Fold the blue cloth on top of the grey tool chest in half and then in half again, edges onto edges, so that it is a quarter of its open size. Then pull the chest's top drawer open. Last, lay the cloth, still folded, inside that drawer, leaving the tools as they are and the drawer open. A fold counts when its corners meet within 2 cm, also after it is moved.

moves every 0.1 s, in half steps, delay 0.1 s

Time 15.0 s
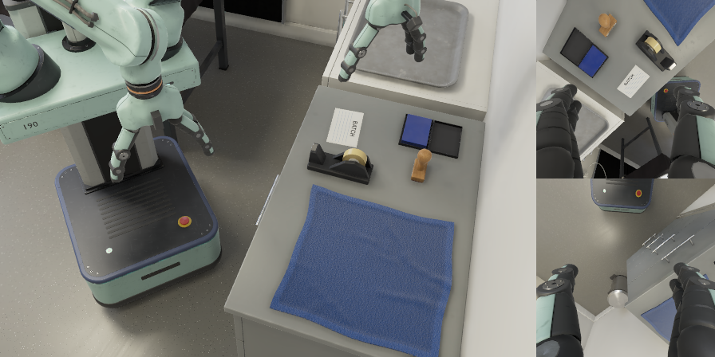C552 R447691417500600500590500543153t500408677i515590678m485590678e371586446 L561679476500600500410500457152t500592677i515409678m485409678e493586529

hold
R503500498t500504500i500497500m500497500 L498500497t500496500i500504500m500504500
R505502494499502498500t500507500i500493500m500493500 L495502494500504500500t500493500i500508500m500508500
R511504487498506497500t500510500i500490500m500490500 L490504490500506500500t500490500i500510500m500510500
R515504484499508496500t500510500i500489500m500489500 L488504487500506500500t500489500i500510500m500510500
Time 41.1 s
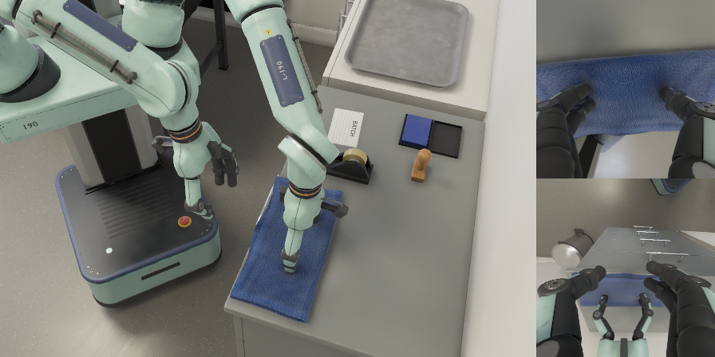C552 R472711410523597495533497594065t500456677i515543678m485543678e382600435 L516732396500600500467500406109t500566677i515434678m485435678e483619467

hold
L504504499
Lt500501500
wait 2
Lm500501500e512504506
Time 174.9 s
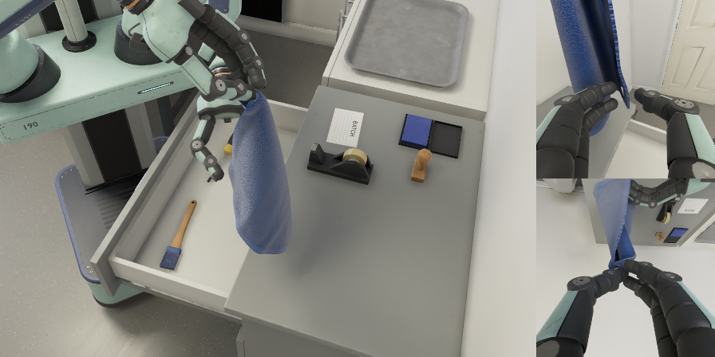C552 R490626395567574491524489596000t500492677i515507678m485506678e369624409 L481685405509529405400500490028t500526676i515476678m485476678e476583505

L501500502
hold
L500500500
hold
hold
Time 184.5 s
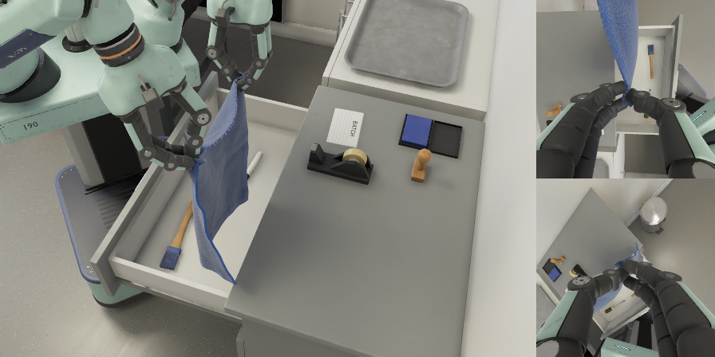C552 R467646381532594491410527465000t500492677i515506678m485506679e373629409 L486660442499598482404504528000t500511677i515494679m485494679e418574508

R496508491516550501500 L505474494514504499500
R497508492514546499500 L505476494513504498500
R499508491513542501500e507494507 L504476492512504499500
R498506494511538502500e507492510 L503478493510504500500
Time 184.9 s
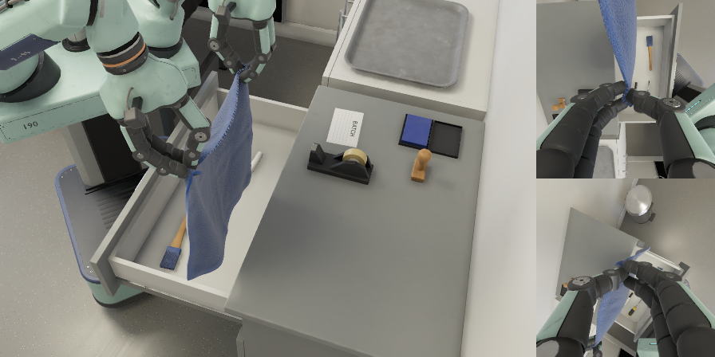C552 R466648379528596491404528501000t500492677i515506678m485506679e375628410 L487654440499600492405502531000t500511677i515494679m485494679e420575504

R498504494508536501500 L504480495510502500500
R499504496508532501500 L503484493509502499500
R498504494507526500500 L503486493507502500500
R498502497504516499500 L502492496504502499500
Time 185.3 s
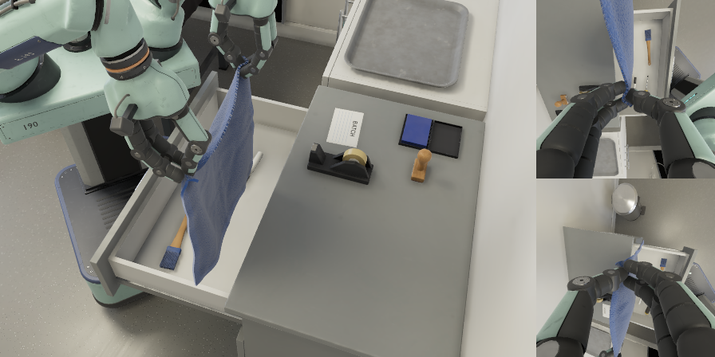C552 R466649377525597492408526528000t500492677i515506678m485506679e377627411 L488650439500600499405500533000t500511677i515494679m485494679e422576500

hold
R500500500
hold
hold
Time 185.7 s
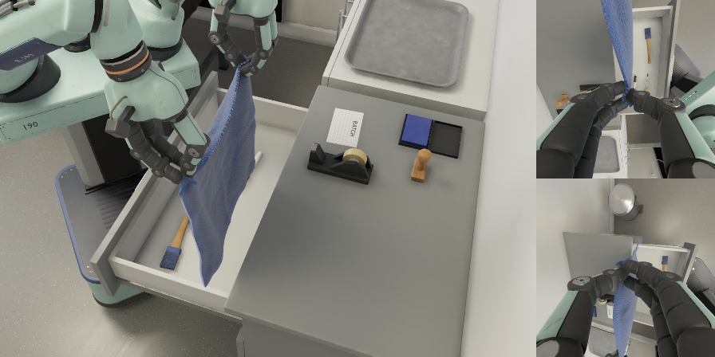C552 R466650377525597492409526532000t500492677i515506678m485506679e377627411 L488650439500600500406500533000t500511677i515494679m485494679e423576499

hold
hold
hold
hold
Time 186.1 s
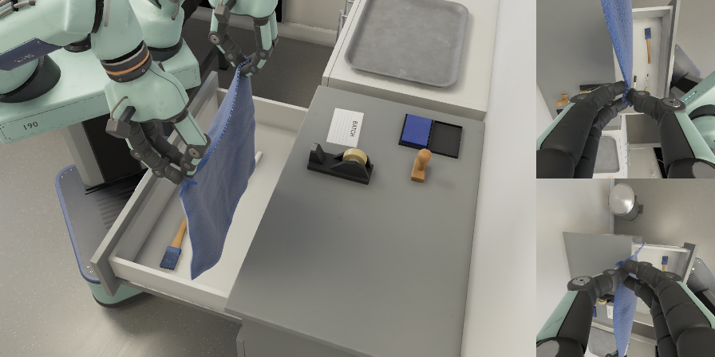C552 R466650377525597492409526532000t500492677i515506678m485506679e377627412 L488650439500600500406500533000t500511677i515494679m485494679e423576499

hold
hold
hold
hold
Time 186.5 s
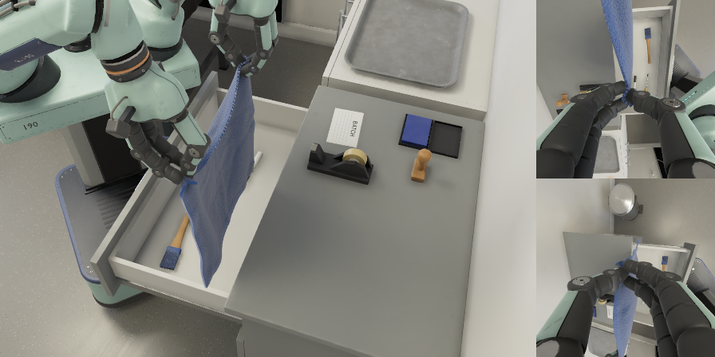C552 R466650377525597492409526532000t500492677i515506678m485506679e377627412 L488650439500600500406500533000t500511677i515494679m485494679e423576499

hold
hold
hold
hold
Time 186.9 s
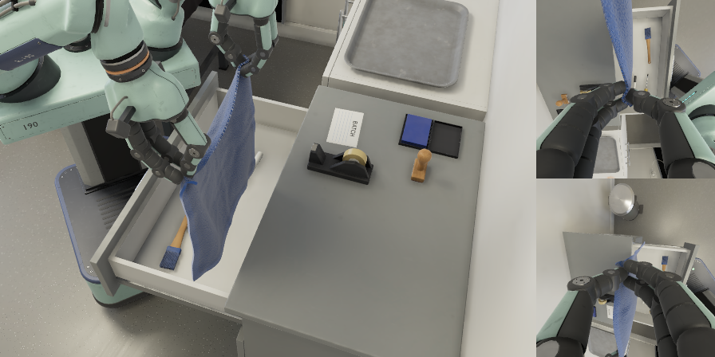C552 R466650377525597492409526532000t500492677i515506678m485506679e377627412 L488650439500600500406500533000t500511677i515494679m485494679e423576499

hold
hold
hold
hold
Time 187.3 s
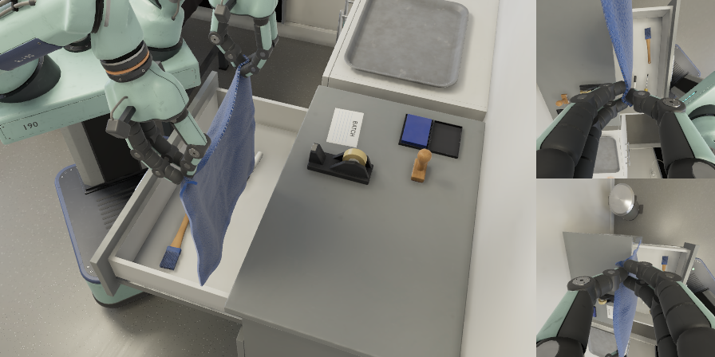C552 R466650377525597492409526532000t500492677i515506678m485506679e377627412 L488650439500600500406500533000t500511677i515494679m485494679e423576499

hold
hold
hold
hold
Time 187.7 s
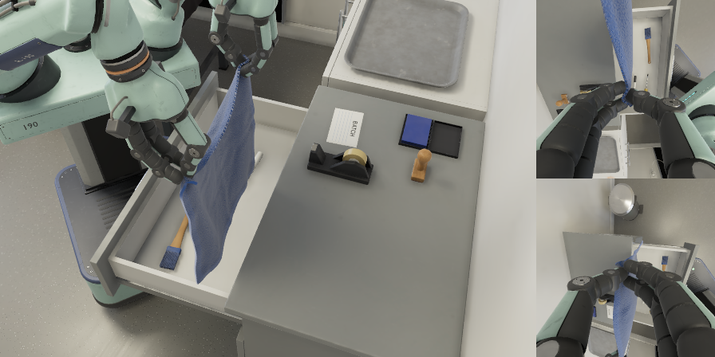C552 R466650377525597492409526532000t500492677i515506678m485506679e377627412 L488650439500600500406500533000t500511677i515494679m485494679e423576499

hold
hold
hold
hold
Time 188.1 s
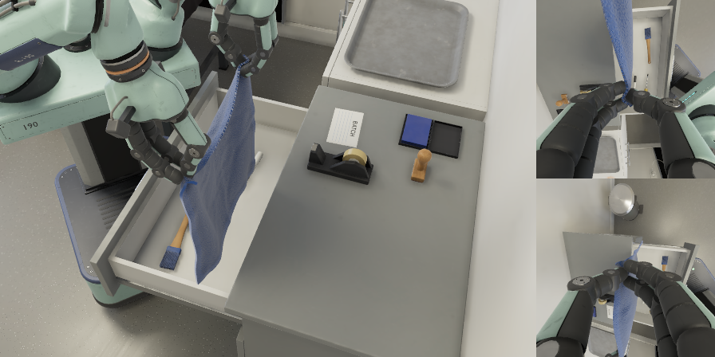C552 R466650377525597492409526532000t500492677i515506678m485506679e377627412 L488650439500600500406500533000t500511677i515494679m485494679e423576499

hold
hold
Le506496505
Le521488519
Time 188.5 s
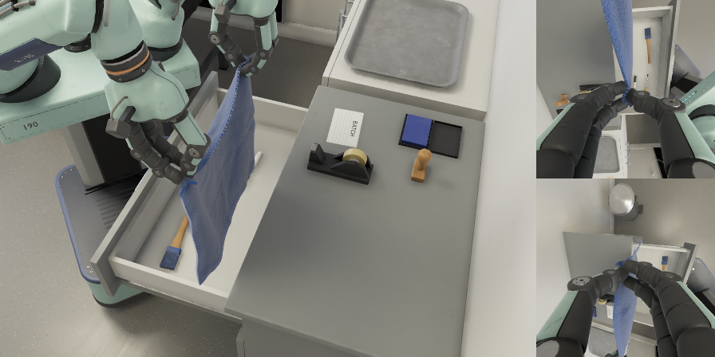C552 R466650377525597492409526532000t500492677i515506678m485506679e377627412 L488650439500600500406500533000t500511677i515494679m485494679e423576499

Le532484531
Le537484535
Le539484533
Le540486531
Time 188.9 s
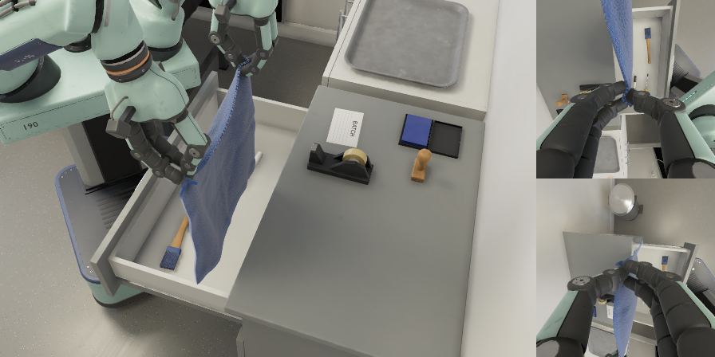C552 R466650377525597492409526532000t500492677i515506678m485506679e377627412 L488650439500600500406500533000t500511677i515494679m485494679e429574505

Le540488531
Le541490529
Le540492528
Le540494525
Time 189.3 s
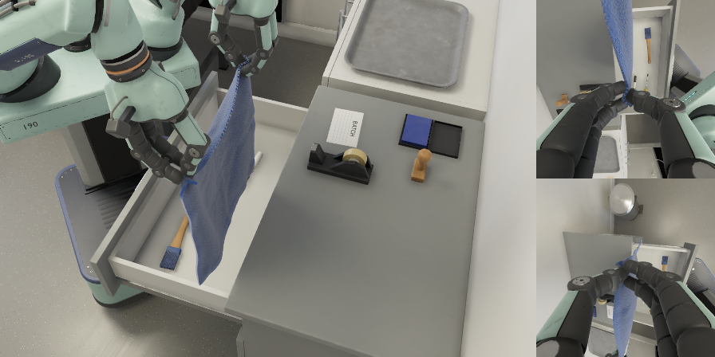C552 R466650377525597491409526532000t500492677i515506678m485506679e377627411 L488650439500600500406500533000t500511677i515494679m485494679e437571511

Le534496520
hold
hold
hold
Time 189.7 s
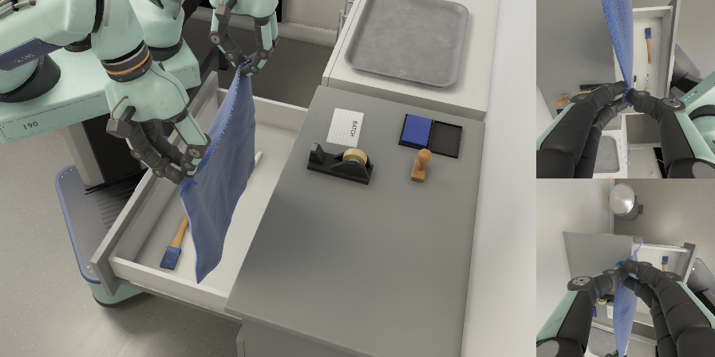C552 R466650377525597491409526532000t500492677i515506678m485506679e377627411 L488650439500600500406500533000t500511677i515494679m485494679e444570515

hold
hold
hold
R501516502 L502516503
R504538502 L505536506
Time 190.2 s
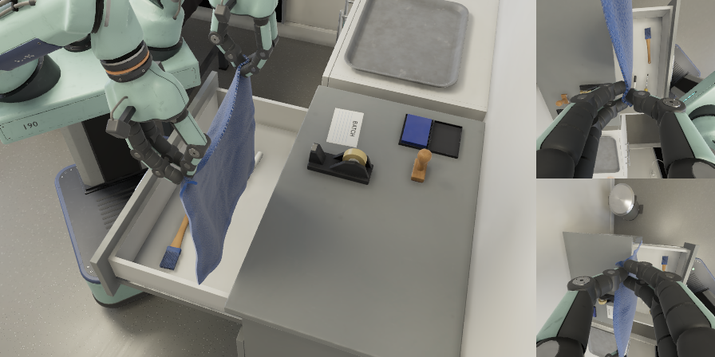C552 R466650377525596491409526532000t500492677i515506678m485506679e377627411 L488650439500600500406500533000t500511677i515494679m485494679e444570515

R510562497 L511560505
R519572496 L520572500
R541568488 L544568493
R563556481e565532525 L567554486
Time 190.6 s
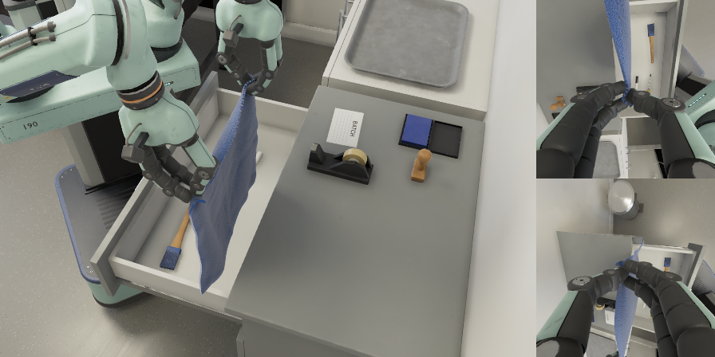C552 R469663376525597491409526532000t500492677i515506678m485506679e376635407 L492663439500600500406500533000t500511677i515494679m485494679e445571513

R575544478499500496500 L578542481498500497500
R577538476496500491500 L578536478496500491500
R574532473491500481500 L574530473493500483500
R576532472490500475500 L574530473490500475500
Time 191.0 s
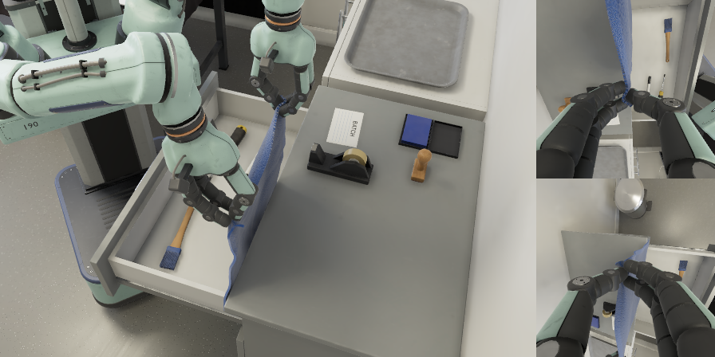C552 R485672372529595491410530531000t500492677i515506678m485506679e390640414 L508672435504600499406504533000t500511677i515494679m485494679e450576502

R575534470490502473500 L577532474490500473500
R576534472489502471500 L577532474490500473500
R574536473489500471500 L576534475490500473500
R574540473490500470500e509568499 L573536474490500473500
